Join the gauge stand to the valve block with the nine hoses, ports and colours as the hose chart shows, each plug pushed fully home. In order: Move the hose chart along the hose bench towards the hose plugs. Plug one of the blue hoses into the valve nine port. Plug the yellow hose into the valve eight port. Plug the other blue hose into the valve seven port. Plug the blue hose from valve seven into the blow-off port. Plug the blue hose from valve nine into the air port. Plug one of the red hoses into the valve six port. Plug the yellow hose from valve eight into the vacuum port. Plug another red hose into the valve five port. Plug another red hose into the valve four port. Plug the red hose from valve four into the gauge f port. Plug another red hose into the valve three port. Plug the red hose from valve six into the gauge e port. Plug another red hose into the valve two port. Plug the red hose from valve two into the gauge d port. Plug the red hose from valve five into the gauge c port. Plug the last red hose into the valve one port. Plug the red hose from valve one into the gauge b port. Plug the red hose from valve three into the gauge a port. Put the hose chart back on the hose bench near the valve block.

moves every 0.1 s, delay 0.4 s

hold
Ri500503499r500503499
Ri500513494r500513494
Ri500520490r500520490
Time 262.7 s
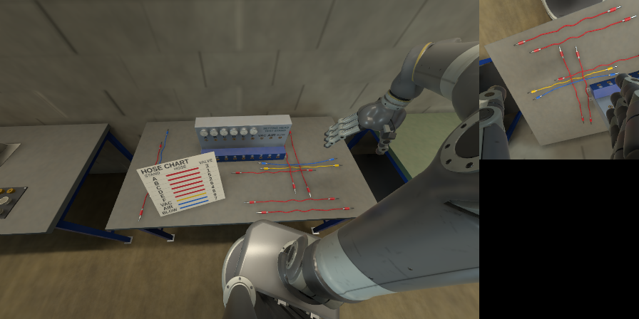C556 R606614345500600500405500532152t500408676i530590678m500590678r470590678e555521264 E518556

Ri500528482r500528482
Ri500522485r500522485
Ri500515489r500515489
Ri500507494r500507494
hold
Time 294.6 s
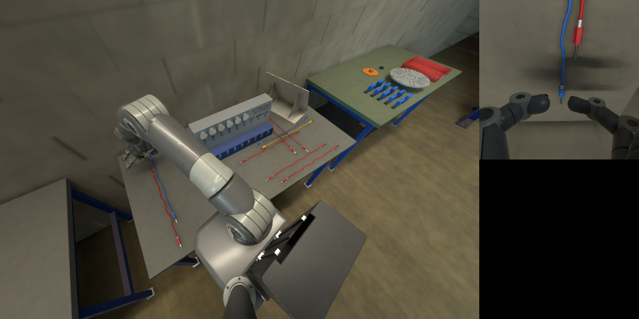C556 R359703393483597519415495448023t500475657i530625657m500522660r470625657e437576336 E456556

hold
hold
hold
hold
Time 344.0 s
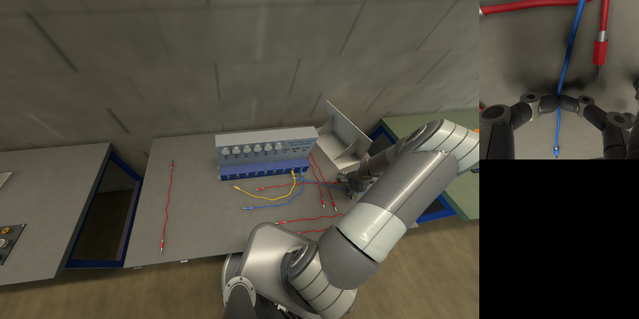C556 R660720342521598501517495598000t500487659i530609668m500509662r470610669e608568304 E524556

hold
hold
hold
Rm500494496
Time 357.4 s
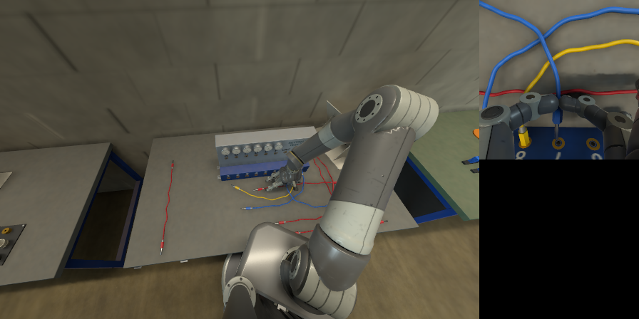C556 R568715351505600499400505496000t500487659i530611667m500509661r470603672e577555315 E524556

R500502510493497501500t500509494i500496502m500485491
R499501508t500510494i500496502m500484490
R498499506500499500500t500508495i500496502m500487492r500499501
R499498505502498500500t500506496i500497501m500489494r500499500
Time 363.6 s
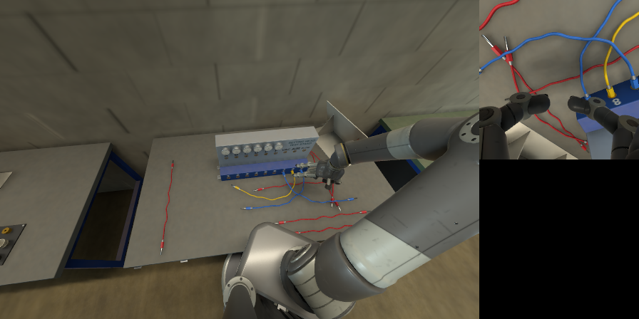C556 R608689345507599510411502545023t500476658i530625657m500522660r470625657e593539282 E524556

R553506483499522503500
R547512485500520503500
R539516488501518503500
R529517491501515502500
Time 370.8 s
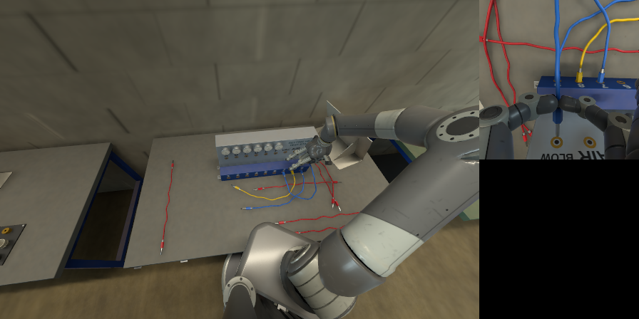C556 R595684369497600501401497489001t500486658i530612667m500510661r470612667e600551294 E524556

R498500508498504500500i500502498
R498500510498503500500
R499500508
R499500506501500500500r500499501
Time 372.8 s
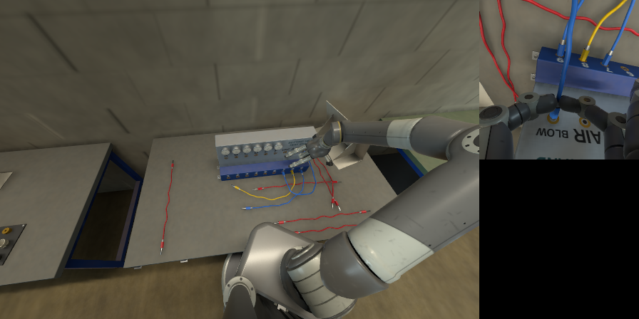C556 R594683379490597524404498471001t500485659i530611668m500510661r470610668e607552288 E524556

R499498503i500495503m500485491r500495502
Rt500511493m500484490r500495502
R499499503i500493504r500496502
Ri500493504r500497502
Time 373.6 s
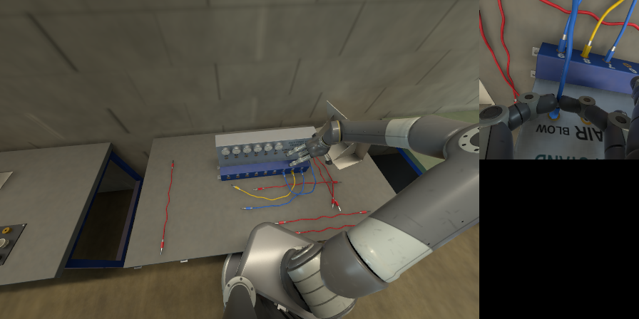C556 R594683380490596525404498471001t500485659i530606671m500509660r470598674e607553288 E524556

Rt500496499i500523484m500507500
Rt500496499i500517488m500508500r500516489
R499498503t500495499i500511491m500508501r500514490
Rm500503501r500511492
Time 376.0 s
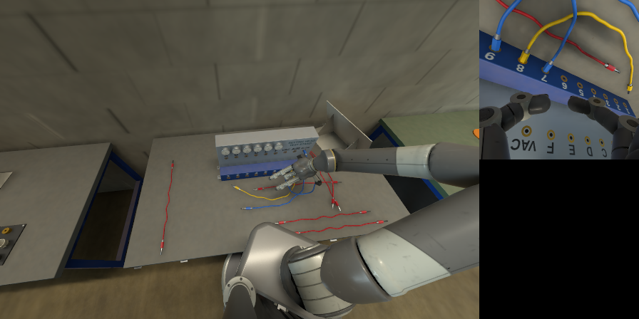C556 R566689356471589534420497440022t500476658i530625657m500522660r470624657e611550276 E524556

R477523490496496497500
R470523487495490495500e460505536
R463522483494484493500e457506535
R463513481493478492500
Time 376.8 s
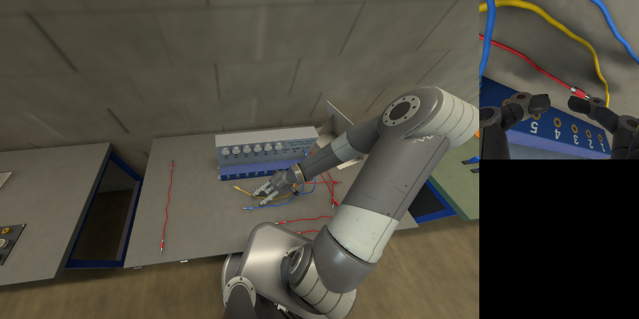C556 R542711346473594520432496427022t500476658i530625657m500522660r470624657e583552309 E524556

R489490501497477490500e481496502
R493491503498482491500e482497502
R496493504499486492500e484497501
R497495503499490494500e487498501
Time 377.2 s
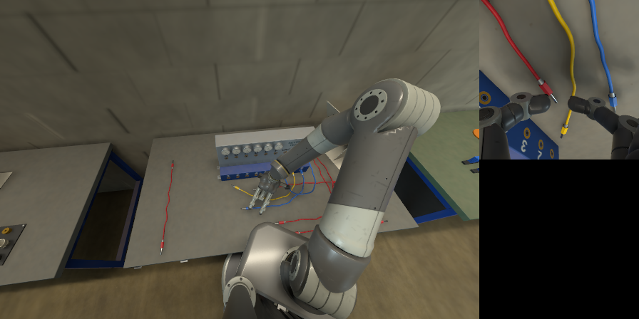C556 R530710339482598502469496405022t500476658i530625657m500522660r470624657e572551313 E524556

R498496503500493496500
R500498502500496498500
hold
R500500500
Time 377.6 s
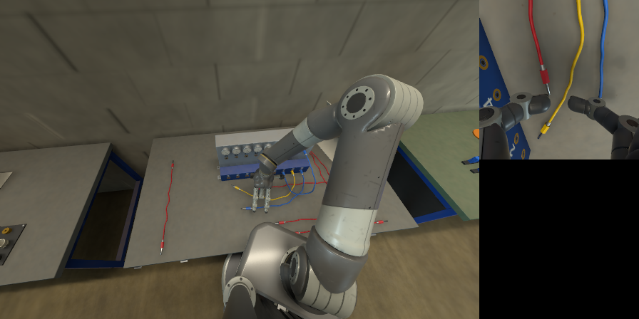C556 R527706340496600495498495400022t500476658i530625657m500522660r470624657e564549314 E524556

hold
hold
B492500500
B477500500
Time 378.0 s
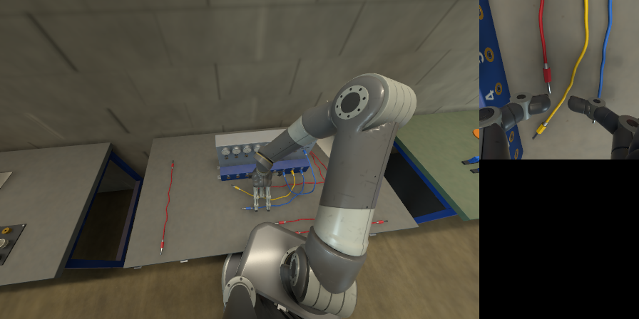C556 R527705341500600495504495400022t500476658i530625657m500522660r470624657e561549314 E524556

B462500499
B454500499
B455500499
B463500499
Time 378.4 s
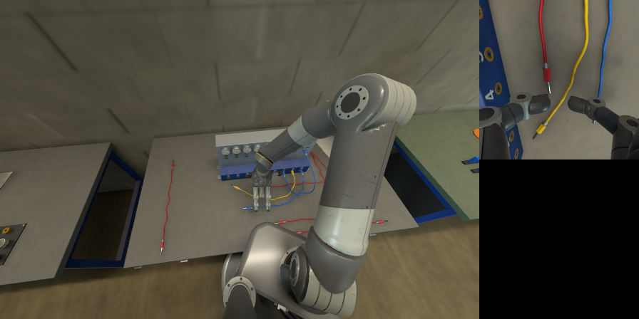C557 R527706340500600495504495400022t500476658i530625657m500522660r470624657e561549313 E524556

B478500500
hold
hold
hold
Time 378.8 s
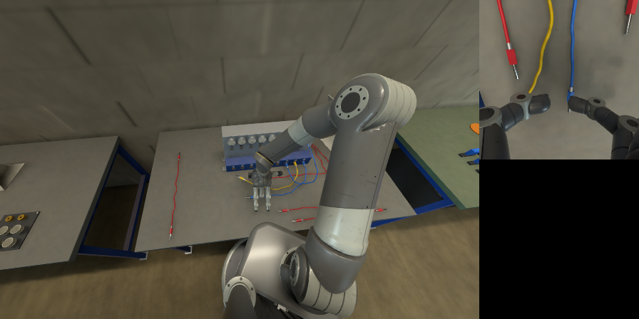C556 R527705341500600495504495400022t500476658i530625657m500522660r470624657e562549314 E524556

hold
R500505499t500503500m500497500 B500500500
R501513500t500504499i500499501m500495498r500499500
R501518499t500503500i500501500m500497500r500500499
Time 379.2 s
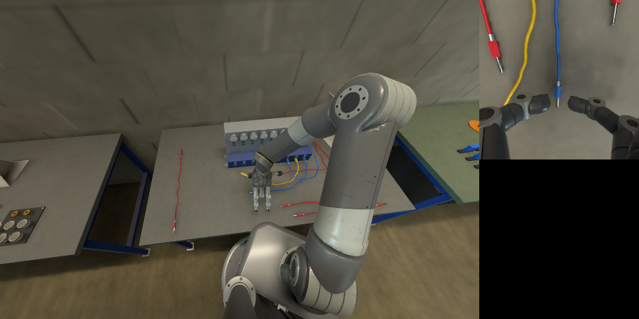C557 R527705341500600495504495400022t500476658i530625657m500522660r470624657e561549313 E524556

R501520498t500504498i500498502m500494497r500499500
R500521498500499500500t500500501i500500499m500500501r500504497
R500521499t500502499i500498501m500495498r500504497
R500518500t500499501i500503497m500502502r500505496
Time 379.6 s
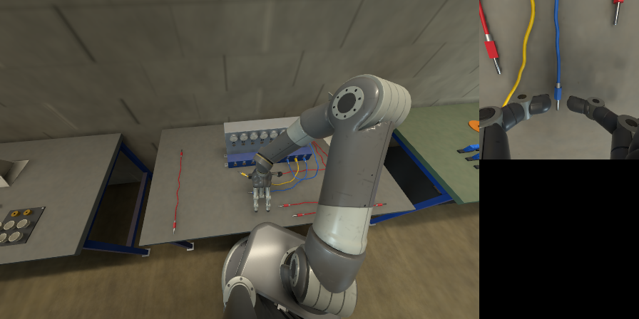C556 R527708341500600495504495400018t500478658i530625657m500520660r470624658e561551316 E524556

R500514499i500503497m500502501r500504496
R500510499i500503497
R500507500i500503497r500502498
Ri500503497r500504496
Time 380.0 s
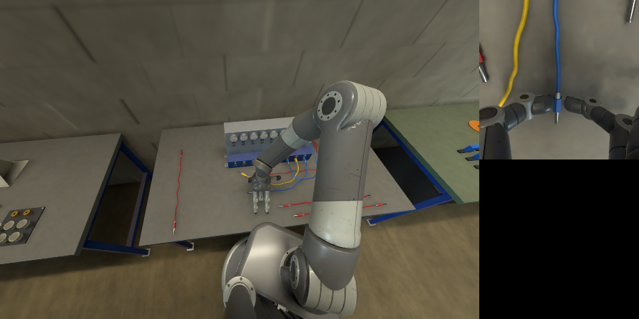C556 R527718340500600494505494400013t500480657i530621660m500516659r470621661e557557321 E524556

R500501499i500503497r500503497
Rr500504496
Rt500503501i500506494m500496500r500503497
Rt500504501m500495500
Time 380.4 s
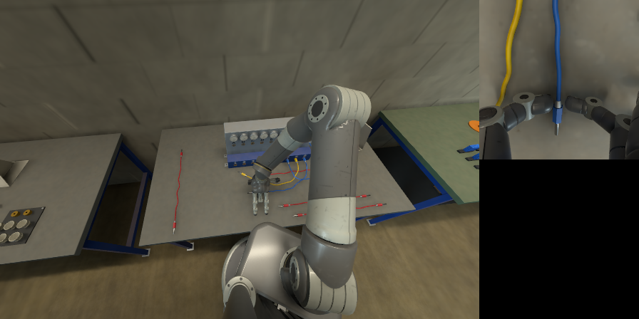C556 R527722340500600494505494400014t500480657i530619662m500518660r470621660e555560324 E524556

Rt500504501m500495500
Rt500504501m500495500
Rm500495500
Rt500498501m500499500
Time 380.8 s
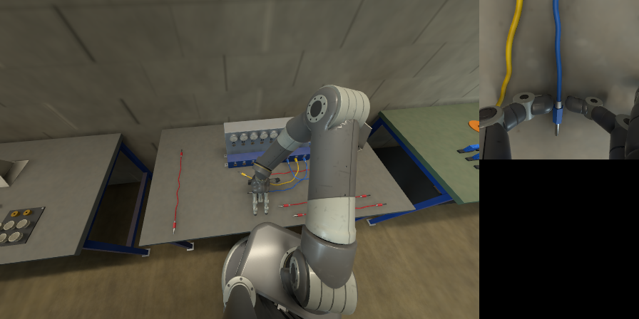C556 R527723340500600495505495400014t500480657i530617663m500518660r470621660e554560324 E524556

Rt500507496i500504496m500487492r500502498
Rt500515491i500501499m500475483r500499501
Rt500521486i500497502m500468475r500495504
R500498500t500518489i500495504m500472480r500493505
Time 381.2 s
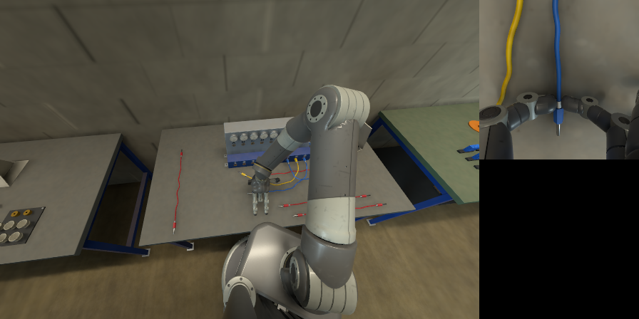C556 R527722340500600495505495400004t500485658i530619662m500512660r470621661e554560324 E524556

R500494500t500516491i500496503m500475483r500493505
R500490500t500514492m500478485r500494504
R500487500t500512493i500501499m500480488r500494504
R501486500t500510494i500503498m500483490
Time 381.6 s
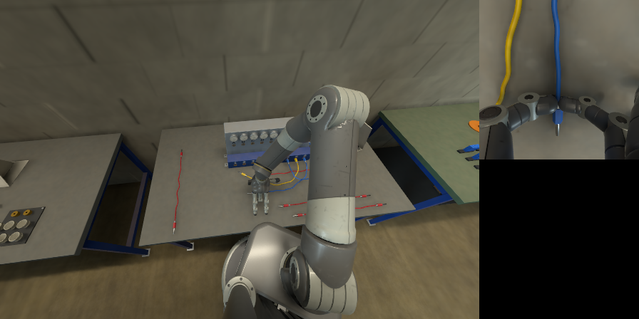C556 R527723340500600495505495400000t500486656i530616665m500509658r470618663e554560324 E524556

R500487499t500508496i500505496m500486493r500498501
R500490500t500506497i500506495m500489494r500500499
R500493500t500504498i500506495m500493496r500503498
R500496500t500503498i500508494m500495497r500506496
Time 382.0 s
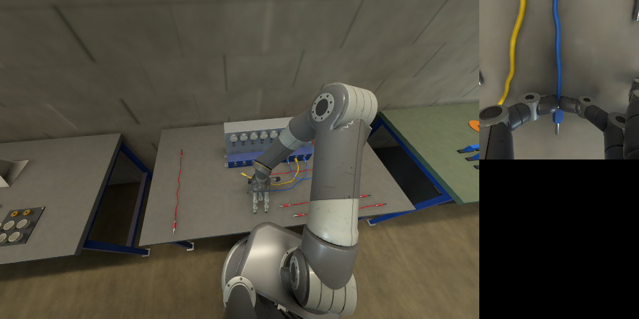C556 R527719340500600495505495400000t500487657i530609669m500509659r470610668e556558322 E524556

Ri500509493r500507496
Rt500503498m500494497r500506496
Ri500505496
R501499501500501500500t500504498m500493496r500502498
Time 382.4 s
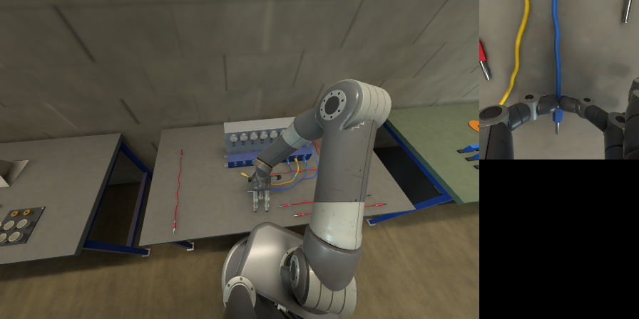C556 R527714340500600495505495400000t500486658i530610669m500510660r470608669e559554319 E524556

R505494503501504500500
R511489506502508500500t500505497m500491495r500499500
R518484510502513500500
R524480515502518501500t500506497i500499500m500490495r500498501
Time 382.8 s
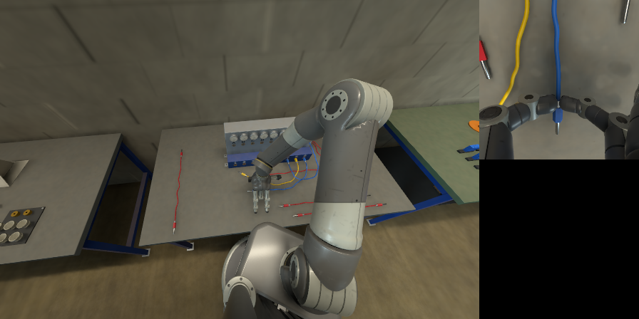C556 R527714340500600494505494400001t500486658i530616664m500510660r470616664e559554319 E524556

R531477520503522501500t500507497m500489494r500499501
R538476523503525500500r500499501
R541477525503526499500t500507496i500502498m500488493r500498502
R542479527503526499500
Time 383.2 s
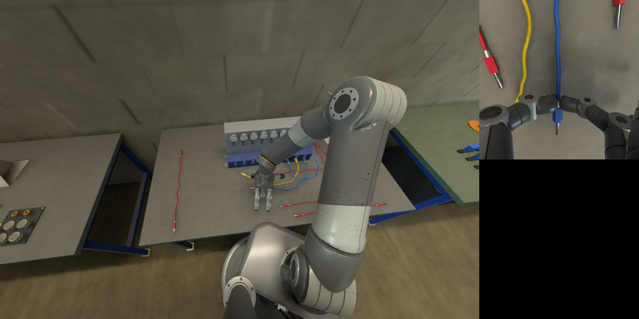C556 R532709343500600497493497400001t500486658i530619662m500510660r470615664e562551315 E524556

R542481527503526499500t500507496i500504497
R543483527503526499500t500505498i500505496m500492496
R543484528503526498500t500503498i500506495m500495497r500501499
R543485529503525498500r500503498
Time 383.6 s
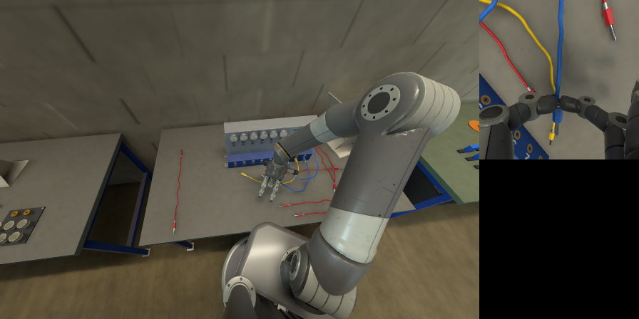C556 R547699353499600502457501410000t500486658i530613667m500509660r470614665e571545307 E524556

R541486532503525498500
R539487534503525498500i500506495r500503498
R533490534503523498500
R527493531502520497500
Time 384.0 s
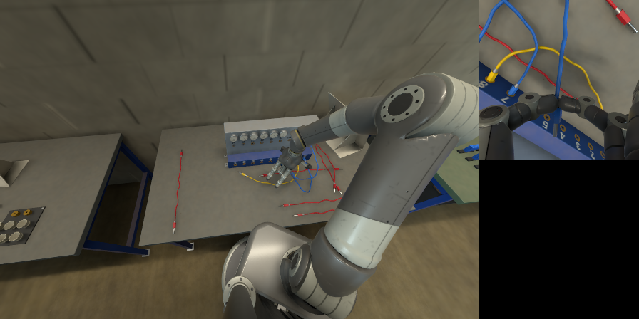C556 R566691365502600506425506434000t500486658i530614666m500509660r470613666e576543302 E524556

R520496526501516497500
R514498522501513498500
R509500516501509499500
R505500510501505499500
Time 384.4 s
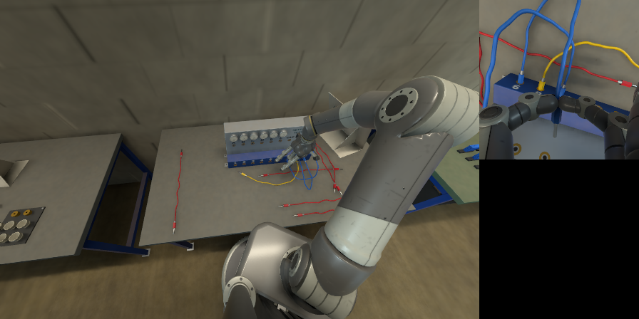C556 R583685379507599508406509467000t500486658i530616664m500509660r470616664e578546305 E524556

R502499505
Rr500501499
R500500500
hold
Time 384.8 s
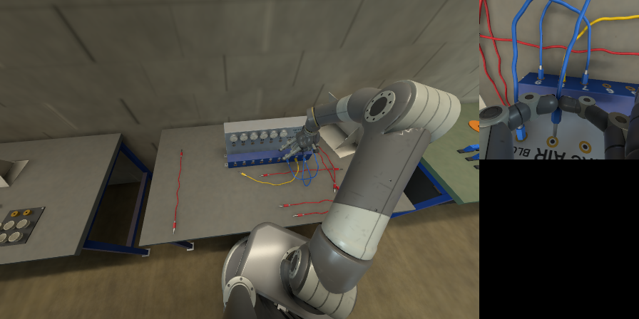C556 R590685389511599507401512488000t500486658i530617664m500509660r470616664e577551310 E524556

hold
R500502500498499500500
R499504501496498500500
R499504505497498501500r500499500
R499502508r500499501
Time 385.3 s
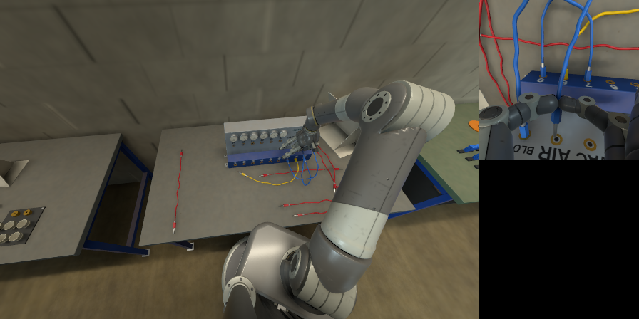C556 R591684391512599508401513489000t500486658i530617664m500509660r470617663e576551311 E524556

R500500508499500500500i500503498
R499500507r500499501
R499499506501499500500i500502498
R500497504504498500500
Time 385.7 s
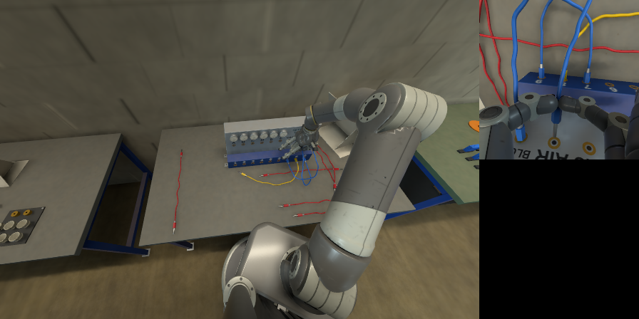C556 R591686391511599504402512487000t500486658i530617664m500509660r470617663e577553313 E524556

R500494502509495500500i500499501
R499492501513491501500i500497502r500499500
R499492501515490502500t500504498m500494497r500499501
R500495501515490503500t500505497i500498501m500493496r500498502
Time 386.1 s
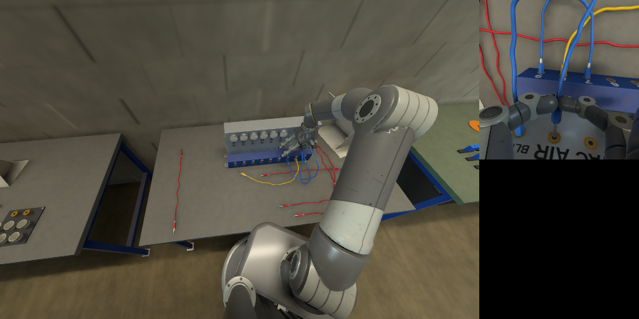C557 R590686395511599504402511486000t500486658i530619662m500509660r470616664e577555315 E524556

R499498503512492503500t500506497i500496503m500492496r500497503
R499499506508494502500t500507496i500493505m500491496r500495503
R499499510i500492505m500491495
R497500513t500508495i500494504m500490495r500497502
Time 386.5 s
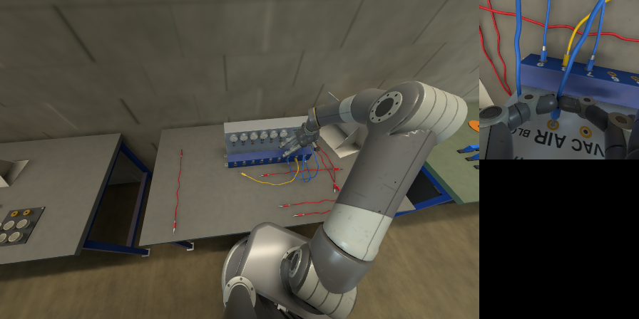C556 R590683396509597522403513478001t500485659i530616664m500510660r470614665e580549308 E524556

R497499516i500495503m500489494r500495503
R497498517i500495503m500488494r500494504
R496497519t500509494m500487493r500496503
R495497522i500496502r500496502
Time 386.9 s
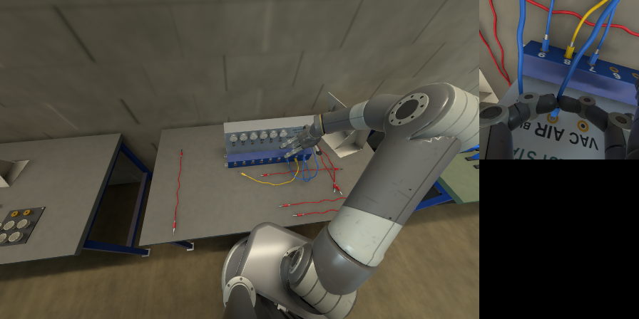C556 R590683398504594533405514471001t500485659i530610668m500510660r470610668e584548305 E524556

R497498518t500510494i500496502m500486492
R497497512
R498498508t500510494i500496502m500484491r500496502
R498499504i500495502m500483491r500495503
